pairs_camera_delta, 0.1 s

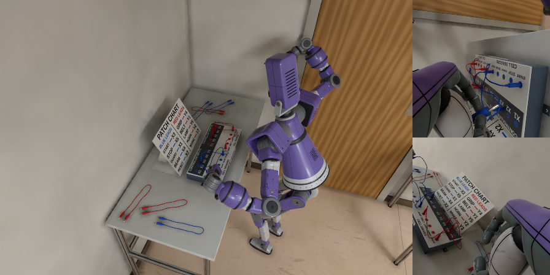R 466 -418 1911, -25 74 62, -92 1 -38, 10, tips 17 29 106, 18 65 108, 6 43 74, -10 40 66. L 7 195 1608, -52 13 84, -69 51 -50, 0, tips 17 -35 106, 19 -55 109, 7 -45 63, -10 -44 56. Base. Camera 1466, -1 -71 -70

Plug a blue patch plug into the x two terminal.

R: position x=+0 y=+0 z=+0 rotation rx=+0.0 ry=+0.0 rz=+0.0 grip=+1 thumb thumb_x=+0 thumb_y=+0 thumb_z=+0 index index_x=+0 index_y=+1 index_z=+0 middle middle_x=+0 middle_y=+0 middle_z=+0 ring ring_x=+0 ring_y=+0 ring_z=-1 | L: position x=+9 y=+60 z=+20 rotation rx=-3.8 ry=+1.9 rz=-3.2 grip=+1 thumb thumb_x=+3 thumb_y=-18 thumb_z=-10 index index_x=+4 index_y=+17 index_z=-11 middle middle_x=+0 middle_y=+0 middle_z=+0 ring ring_x=+0 ring_y=+0 ring_z=+0 | base forward=+0 left=+0 turn_left=+0.0
